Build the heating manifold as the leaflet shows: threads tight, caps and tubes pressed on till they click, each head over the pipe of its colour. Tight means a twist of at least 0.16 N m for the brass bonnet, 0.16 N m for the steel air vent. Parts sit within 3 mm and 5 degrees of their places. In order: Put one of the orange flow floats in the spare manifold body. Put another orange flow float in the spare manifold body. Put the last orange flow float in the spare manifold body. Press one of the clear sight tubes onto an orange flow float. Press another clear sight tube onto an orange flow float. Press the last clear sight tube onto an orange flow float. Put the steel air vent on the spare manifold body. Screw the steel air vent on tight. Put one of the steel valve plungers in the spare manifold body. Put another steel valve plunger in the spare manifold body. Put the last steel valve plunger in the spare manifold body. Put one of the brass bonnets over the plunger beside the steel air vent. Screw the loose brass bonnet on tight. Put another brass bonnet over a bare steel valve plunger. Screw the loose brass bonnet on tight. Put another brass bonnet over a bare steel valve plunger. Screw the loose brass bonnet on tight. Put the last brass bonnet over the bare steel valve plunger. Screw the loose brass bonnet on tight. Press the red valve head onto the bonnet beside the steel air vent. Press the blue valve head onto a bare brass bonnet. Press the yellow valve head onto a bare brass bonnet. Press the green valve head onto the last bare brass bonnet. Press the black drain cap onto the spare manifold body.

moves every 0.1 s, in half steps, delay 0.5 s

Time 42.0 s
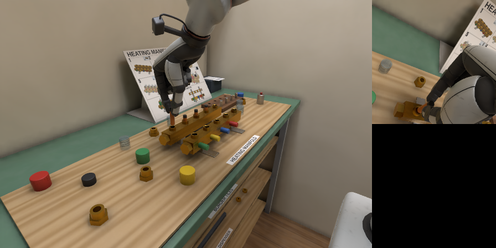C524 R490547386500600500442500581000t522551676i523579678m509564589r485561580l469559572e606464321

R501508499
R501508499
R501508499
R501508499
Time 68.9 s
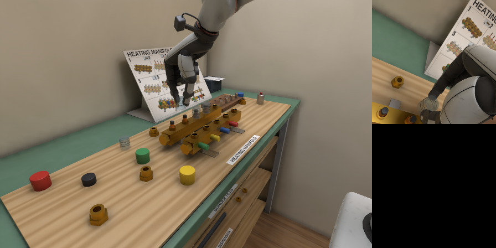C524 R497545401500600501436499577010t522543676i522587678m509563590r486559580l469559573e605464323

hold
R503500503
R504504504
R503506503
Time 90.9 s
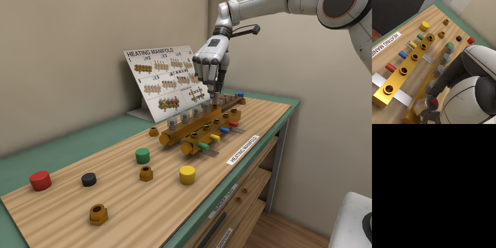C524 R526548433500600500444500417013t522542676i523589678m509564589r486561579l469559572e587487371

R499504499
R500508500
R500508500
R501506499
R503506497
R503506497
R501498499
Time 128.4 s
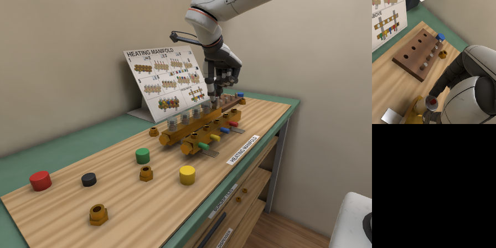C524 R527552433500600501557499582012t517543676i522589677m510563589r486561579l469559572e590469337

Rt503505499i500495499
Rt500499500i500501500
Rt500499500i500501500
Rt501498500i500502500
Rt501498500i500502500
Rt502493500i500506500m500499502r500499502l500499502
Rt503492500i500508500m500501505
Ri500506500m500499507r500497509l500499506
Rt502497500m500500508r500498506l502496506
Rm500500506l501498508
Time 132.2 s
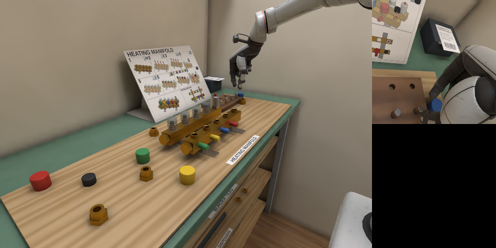C524 R561555494500600500472501596013t521542677i522590678m509562606r486557594l469555585e601478365

R501538499
R501546499
R500538497
R500522497
R500510497
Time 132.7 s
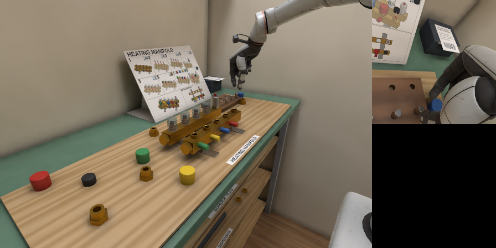C524 R561555494500600500473500596013t521542677i522590678m509562606r486557594l469555585e601478364

hold
hold
hold
Rt500507500i500496500
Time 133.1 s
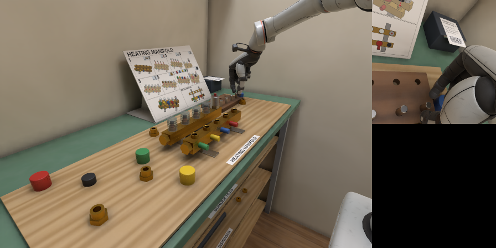C524 R561564494500600500473500596013t521542677i522590678m509562606r486557594l469555585e601479366

hold
Ri500495500
Rt500505500i500495500
Rt500505500i501495500
Ri501495500
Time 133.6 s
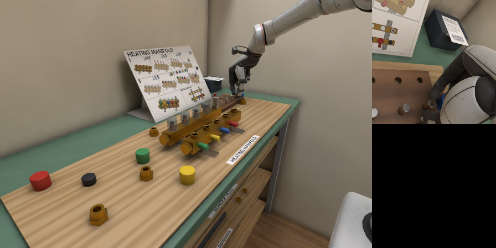C524 R561566494500600500473500596013t521542677i522590678m509562606r486557594l469555585e600479366

Rt500500499i500497500
Rt500505498i500495498m500500498r500500499l501500499
Rt501511496i501490496m500499495r500500496l501501496
Rt501516495i502487495
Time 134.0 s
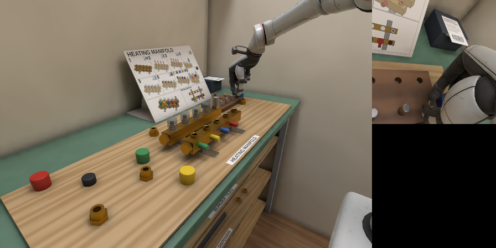C524 R561566494500600500473500596003t521549677i522585678m509562606r486557594l469555585e600479366

R501486499m500500495r500500496l501501496
R503468497m500500495r500500496l501501496
R501442496t502514496r500501496
R500420492m500500496r500501496l500501497
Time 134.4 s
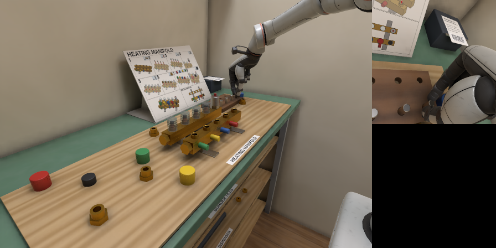C524 R561566494500600500473500596000t521551677i522582678m509562606r486557594l470555585e600479366

R491416474500498500500m500500496r500501496l500501497
R481438440
R471466415500498500500m500500496r500501496l500501497
R468484404499496499500m500500496l500501497
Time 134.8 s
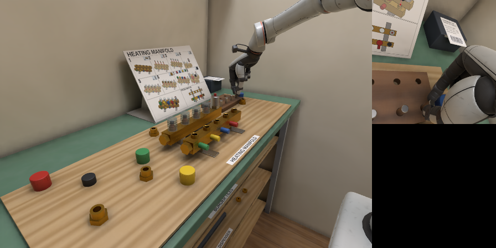C524 R561563494500600500473500596000t521553676i523581678m509562599r486557588l470557579e601479365

R467494401
R469498400497498500500m500501497r499502498
R470498398497498500500
R470500401497496500500
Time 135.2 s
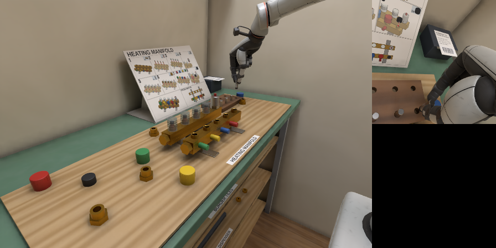C524 R559548488500600500472500596000t521553676i523581678m509562595r486558584l469558575e602474358

R467500401497496500500
R466500403
R468500404497496500500
R469504405
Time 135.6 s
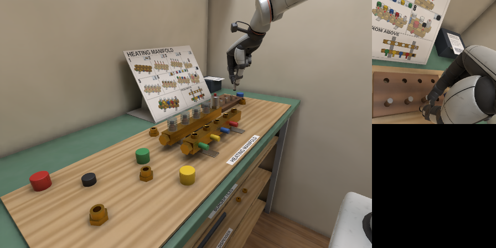C524 R552546467500600501471499596000t521553676i523581678m509562591r486559581l469559573e604467341

R470502404
R470500401496496499500
R471498407
R472500414497496500500
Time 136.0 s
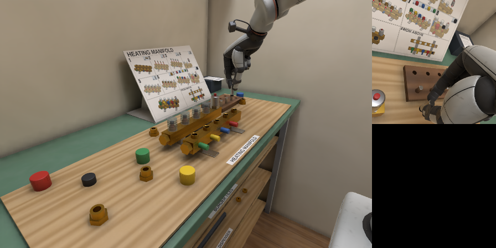C524 R545545446499600501469499595000t521553676i523581678m510563589r485560580l469559573e609464326

R479504433
R488510457
R495512479
R500506492
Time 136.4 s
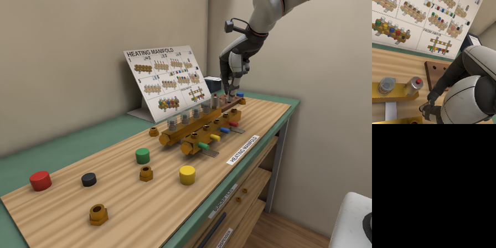C524 R538546425500600501467499594000t521553676i523581678m510563589r485560580l469559573e616464314

hold
hold
hold
hold
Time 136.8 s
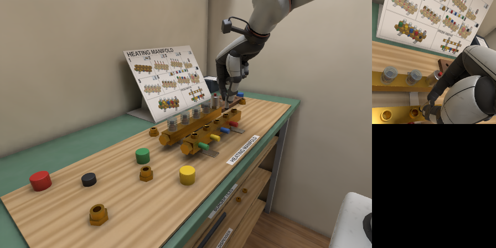C524 R534547410500600501465499594000t521553676i523581678m510563589r485560580l469559573e622464309

hold
R500500500
hold
R500500500
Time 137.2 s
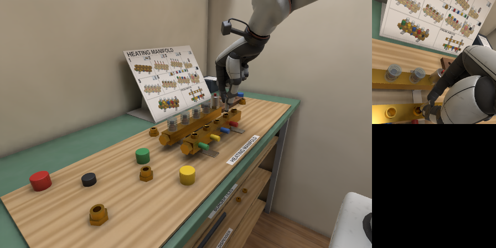C524 R533547409500600500465500594000t521553676i523581678m510563589r485560580l469559573e622465309

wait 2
R501500501
R501504501
R501506499
R501508499
R500510500
R500510500
R503510500
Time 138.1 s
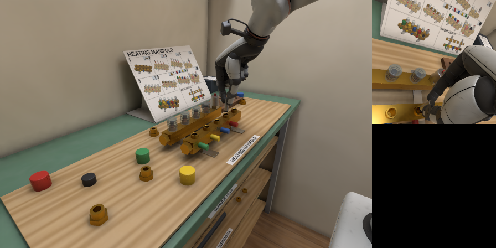C524 R533548410499600500465500594000t521553676i523581678m510563589r485560580l469559573e622464309

R503508500
R501508499
R500508500
R500508500
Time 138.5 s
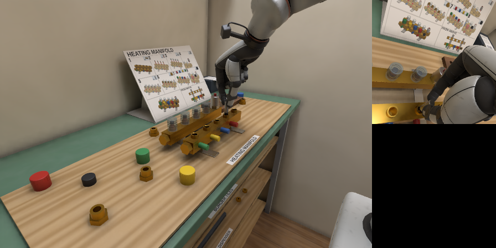C524 R533550409499600500465500594000t521553676i523581678m510563589r485560580l469559573e621464309

R500510500
R500510500
R501508501
R503508500
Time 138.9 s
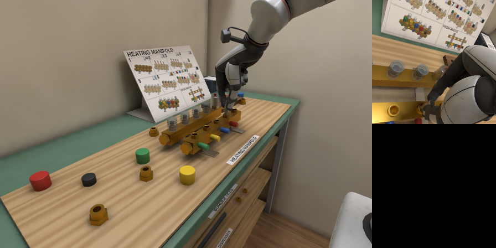C524 R533552409499600500465500594000t521553676i523581678m510563589r485560580l469559573e621464309

R503508500
R500508500
R500508500
R503508500
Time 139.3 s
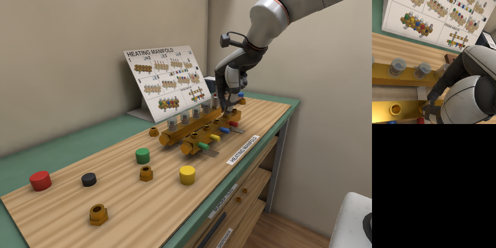C524 R533554409500600500465500594000t521553676i523581678m510563589r485560580l469559573e621464310

R503508500t503514496m500501499r500501499
R500508500
hold
R501498501
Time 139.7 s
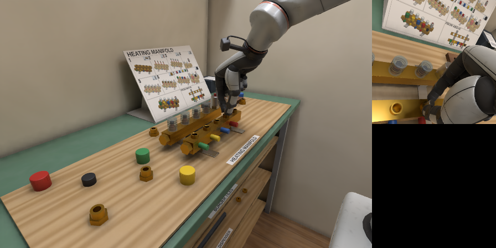C524 R533556409499600500465500594000t521553676i523581678m510563589r485560580l469559573e620464310

hold
hold
hold
hold
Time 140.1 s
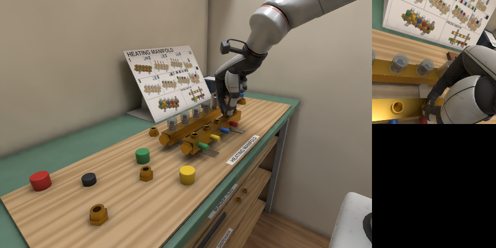C524 R533558409499600500465500594000t522553676i523581678m510564589r486560579l469559572e620464311

hold
R500502500501498499500t501509498i501492498
Rt500501500i500499500
R500500500t500499500i500501500
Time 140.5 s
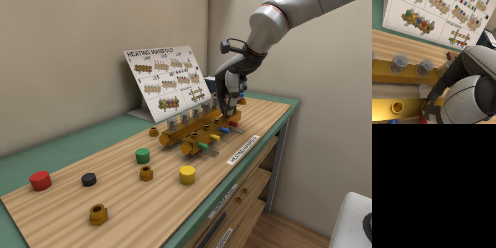C524 R533557409499600500465500594000t522553676i523581678m510564589r486561579l469559572e620464311

R500498500t500499500i500501500
R500494500t500498499i500502499
R501488501t500498500i499502500
R503474505t500493500i499506500m500498504r500499502l501498503
R505462515t500496500i499504500m500498507r500499505l501498505
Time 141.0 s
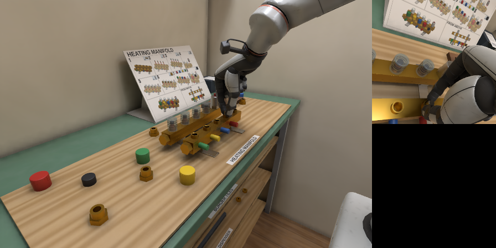C524 R533557409500600500464500593000t522552677i523582678m510564589r486561579l469559572e620464311

R512454543500498500500t499494500i499506500m500496508r500498504l500498504
R523456574t500497500i500503500m499500509r500498509l501498508
R527468593500498500500m499500507r500499506
R527484599t500499500m499501506r500500505
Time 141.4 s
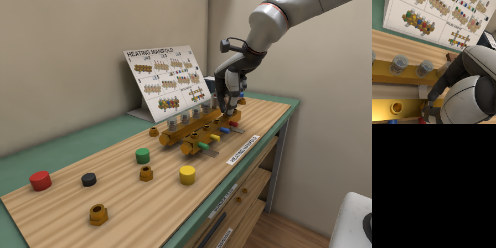C524 R533556410500600500464500593003t522549676i522584677m510564589r486561579l469559572e620464310

R527492602501498501500r500500503l501500503
R529496603m500500503r500500503
R531498600503498500500m500501503l500500502
R531500600r500499502
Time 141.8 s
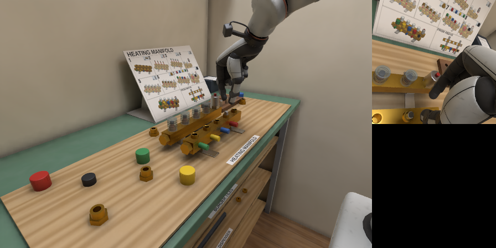C524 R536547419500600500463500593011t521543677i522590678m510560597r486558585l469556578e618464312

R530500602503498500500
R529502603
R529510603
R527520599504500501500
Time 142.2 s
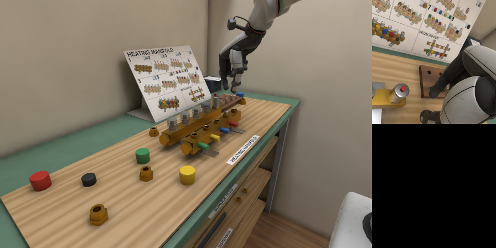C524 R541545440500600499462501592012t522542677i522591678m509561603r486558592l470555584e609464324

R525534586504498501500
R520544568
R512542540
R504530517
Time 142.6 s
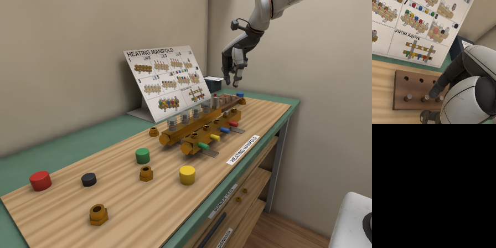C524 R548545463501600499460501592013t522542677i522591678m509562605r486557594l469555585e604467340

R499512501
R500504497
hold
R500498497500500500500
